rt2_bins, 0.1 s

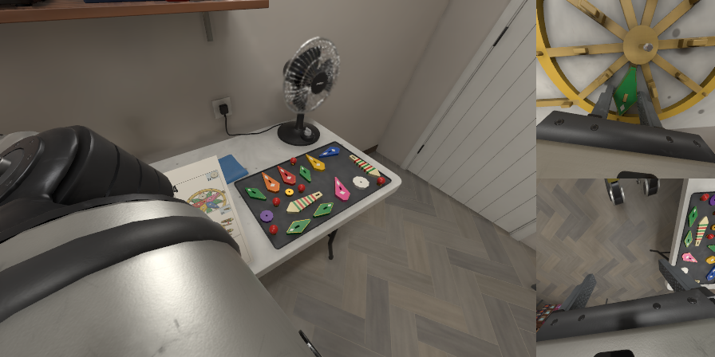R 384 -120 1138, 0 0 -100, 0 100 0, 110. L -33 749 764, 0 0 -100, -87 49 0, 41. Base. Head 49 46. Camera 93 61 1271, 46 52 -72, 75 -66 0

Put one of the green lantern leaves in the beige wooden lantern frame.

0 128 128 128 128 128 128 0 128 128 129 128 128 128 183 128 128 128 128 128
